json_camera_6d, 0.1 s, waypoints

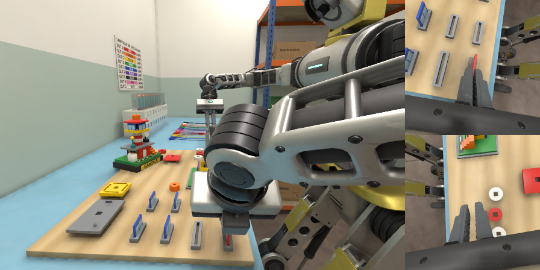R 34 -25 788, 4 96 -29, -100 2 -9, 10. L 45 143 343, 3 64 77, 100 1 -5, 3. Base. Camera 274, 0 -98 -22
{"right": {"position": [0.034, -0.025, 0.788], "rotation": [0.079, -0.296, -0.952, -0.996, 0.017, -0.088], "gripper": 0.010}, "left": {"position": [0.045, 0.143, 0.343], "rotation": [0.043, -0.770, 0.636, 0.999, 0.014, -0.050], "gripper": 0.003}, "base": [0.000, 0.000, 0.000]}

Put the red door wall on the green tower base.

{"right": {"position": [0.034, -0.025, 0.788], "rotation": [0.082, -0.296, -0.952, -0.996, 0.017, -0.092], "gripper": 0.010}, "left": {"position": [0.044, 0.126, 0.342], "rotation": [0.041, -0.771, 0.636, 0.998, 0.008, -0.054], "gripper": 0.000}, "base": [0.000, 0.000, 0.000]}
